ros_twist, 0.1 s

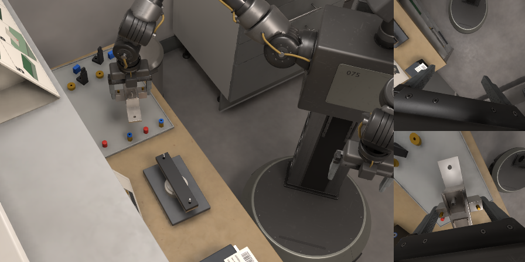R 199 -674 125, 0 -1 -100, -44 90 -1, 96. L 457 -19 343, 0 0 -100, 0 100 0, 110. Base. Camera 1225 -267 1502, -56 -11 -82, -25 97 5

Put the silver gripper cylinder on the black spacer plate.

right_twist: {linear: {x: 0.166, y: 0.161, z: 0.025}, angular: {x: -0.04, y: 0.00, z: 0.25}}
right_gripper: {position: 0.084}
left_twist: {linear: {x: 0.000, y: 0.000, z: 0.000}, angular: {x: 0.00, y: 0.00, z: 0.00}}
left_gripper: {position: 0.110}
cmd_vel: {linear: {x: 0.000, y: 0.000}, angular: {z: 0.00}}
